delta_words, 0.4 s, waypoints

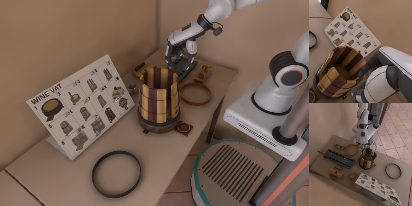R 104 490 760, -1 100 -1, -98 -1 17, 20, tips 21 37 177, 22 96 178, 9 62 105, -14 57 94, -30 55 84. Camera 1533, 0 68 73, 100 0 0

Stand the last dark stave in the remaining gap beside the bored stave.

R right 17 up 11 away 155 cw 7 tipright 2 open 1t500499500i499501500m500500500r500500500l500500500
